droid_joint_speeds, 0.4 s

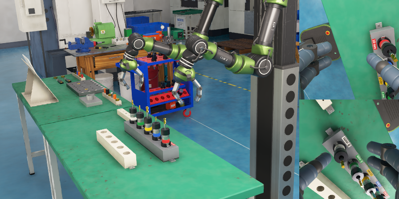R joints 4 18 93 -14 -84 -157, 590 -279 244, -16 6 -98, -85 49 17, 50, tips 0 -34 145, 12 33 147, -12 33 146. L joints -2 10 108 10 -87 162, 547 198 274, -11 7 -99, 92 -36 -13, 49, tips 0 34 145, 12 -33 147, -12 -32 147. Torso joints 844. Base. Camera 1397 1587 781, -41 -86 -29, -89 45 -6

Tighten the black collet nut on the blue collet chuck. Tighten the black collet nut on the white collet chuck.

[-0.08, 0.12, -0.64, 0.10, 0.49, -0.09, 0.60, 0.000, 0.000, 0.000, 0.000, 0.000, 0.000, 0.000, 0.000, 0.000, -0.43, 0.42, -0.88, -0.05, 0.35, 0.00, 0.61, 0.000, 0.000, 0.000, 0.000, 0.000, 0.000, 0.000, 0.000, 0.000, 0.000, 0.000, 0.000, 0.000]
